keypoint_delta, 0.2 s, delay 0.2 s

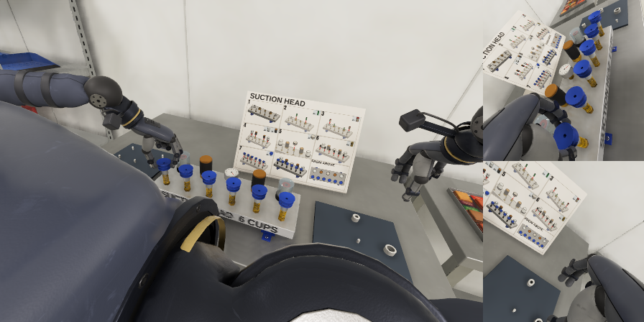R 384 282 371, 0 100 0, 33 0 95, 52, tips 15 13 124, 24 80 126, 6 80 126, -10 40 66, -21 39 60. L -190 363 507, 0 100 -1, -93 0 -36, 29, tips 14 -24 124, 24 -68 125, 7 -69 125, -10 -43 56, -22 -42 51. Base. Camera 489, 5 55 83, 100 -8 0

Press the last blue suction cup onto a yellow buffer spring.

Rt500500500i500500500m500500500l500500499 L499507500515501506486501495t501481495i498511497m500509496r500500500l501501500 B500500500
